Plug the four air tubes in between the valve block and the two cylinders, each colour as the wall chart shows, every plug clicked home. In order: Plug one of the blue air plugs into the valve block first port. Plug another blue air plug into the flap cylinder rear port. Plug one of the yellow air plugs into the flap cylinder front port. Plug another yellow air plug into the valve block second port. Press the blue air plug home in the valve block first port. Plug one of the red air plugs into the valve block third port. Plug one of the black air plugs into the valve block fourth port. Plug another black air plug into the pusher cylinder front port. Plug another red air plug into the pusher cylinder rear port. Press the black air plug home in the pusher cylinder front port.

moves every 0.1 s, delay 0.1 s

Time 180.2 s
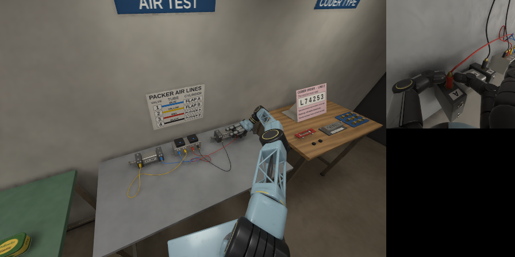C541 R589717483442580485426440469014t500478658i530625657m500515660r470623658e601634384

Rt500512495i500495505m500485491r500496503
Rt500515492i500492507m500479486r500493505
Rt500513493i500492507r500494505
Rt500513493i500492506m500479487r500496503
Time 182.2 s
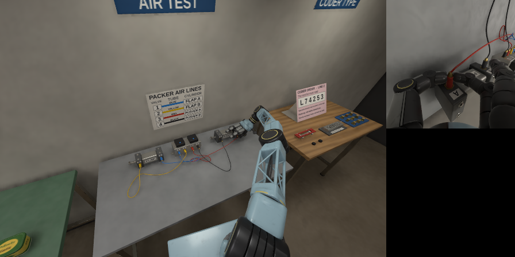C541 R589717483442580485426440469008t500482657i530595676m500513659r470604673e600635385

R498499504
R497499504r500501499
R497499505
hold
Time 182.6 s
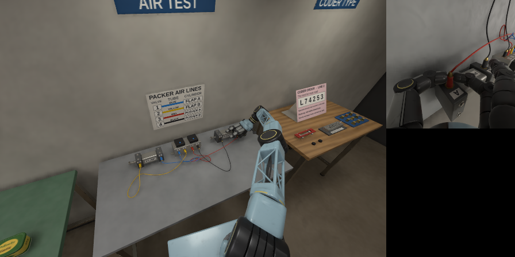C541 R589717483441580485426440469008t500482657i530595676m500513659r470603673e599635385

R497499504r500498501
R497499504
R496499505
Rr500497501
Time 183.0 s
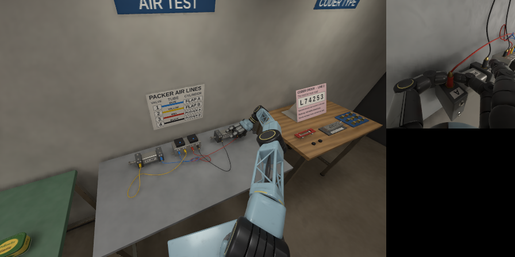C540 R589717484441580485426440469008t500482657i530595676m500514660r470602674e598636386

hold
hold
Rr500496501
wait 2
R497499503
R497499501
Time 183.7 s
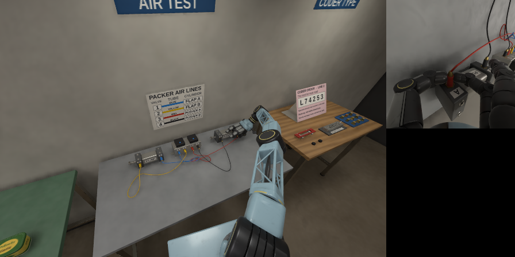C540 R589717484441580485426440469008t500482657i530595676m500514659r470595676e598636386

R498498500
R498498499
R499499499
R500499498
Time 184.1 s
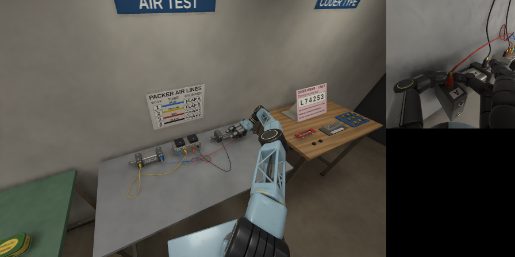C541 R589717483441580485426440469008t500482657i530595676m500513659r470595676e600635385

hold
hold
R499499499t500510495m500484491
R498499500t500503498m500494497
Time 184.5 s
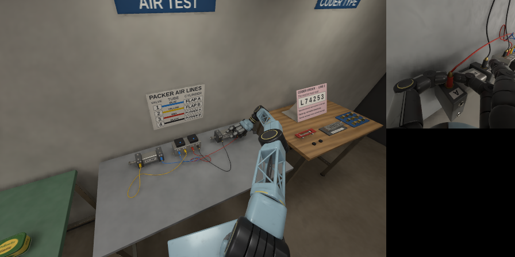C541 R589717483441580485426440469008t500482657i530595676m500513659r470595676e600635385

Rt500499500m500499500
R499499500m500501500
hold
Rt500500499m500501499
Rt500498499i500502499m500503499r500502499
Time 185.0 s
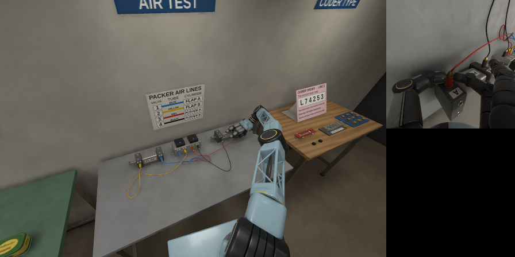C541 R589716483442580485426440469012t500480657i530595676m500515660r470595676e599635385

Rt500494501i500511494m500507500r500511495
Rt500494501i500519489r500516491
Ri500520488r500516490
Rt500499500i500517488m500501500r500515490
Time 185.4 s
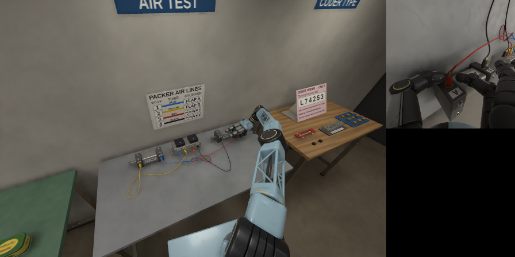C541 R589716483442580485426440469024t500475658i530609669m500521660r470607669e599635385

Rt500502500i500511492r500511493
R501499500t500501500i500507494m500502500r500508494
R506495499t500497500m500505500r500505496
R511490497t500493500i500501499m500508500r500503497
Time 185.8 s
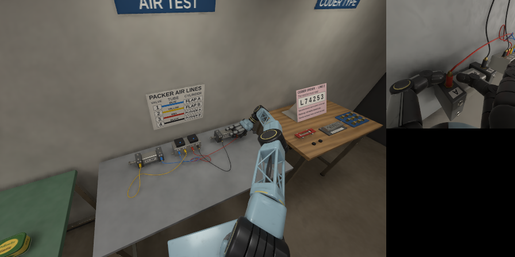C541 R589716483442580485426440469025t500475658i530623659m500523660r470621660e599635385

R512484493500500498500t500490500i500505496m500510500
R510479489501500496500t500488504i500505496m500511504
R506477486502500495500t500489508i500502498m500511509r500504496
R502477484502500493500e529453477
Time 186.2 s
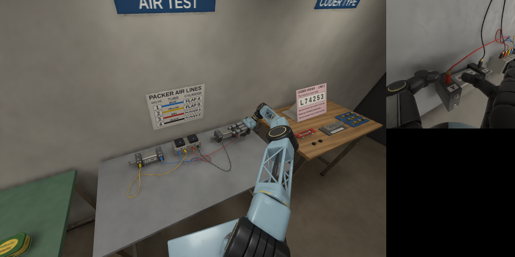C541 R594709480445582486424443468048t500464660i530625657m500535663r470622660e605626382

R499477482502499492500i500501499
R497475481503499491500
R496473480503499490500t500499501
R492474479503499488500t500500499
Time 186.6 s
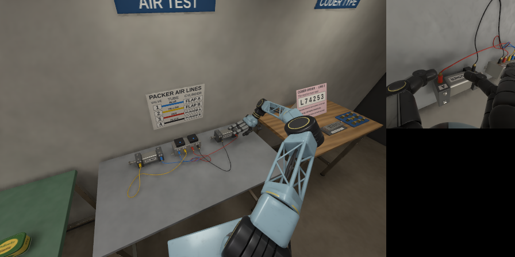C541 R593699473456589489418455465060t500458667i530623658m500541669r470622660e616605372

R488475479502499487500t500501499
R484476480502499487500t500500499
R482478482502499487500t500499500
R482481483502499489500
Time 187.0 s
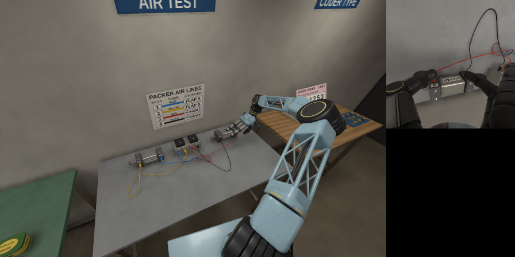C541 R588689464473596492411473463060t500458666i530623658m500541669r470622660e615581363

R483484486502499491500t500500501
R487488490501499493500
R490492493500500495500
R494496497
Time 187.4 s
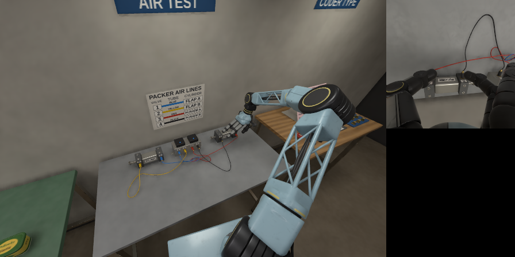C541 R582683459486599495409485462060t500457667i530623658m500541669r470622660e608565359

hold
hold
hold
hold
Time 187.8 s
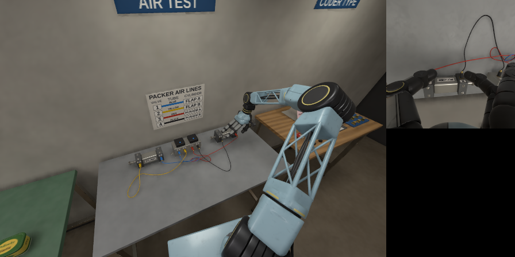C541 R581683458487599495409486462060t500458667i530623658m500541669r470622660e606563359

hold
hold
R499500500
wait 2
R500500500
Rt500500499i500501499r500503497
R495502501t500504494m500496494
R488505501501500500500t500507491m500493491
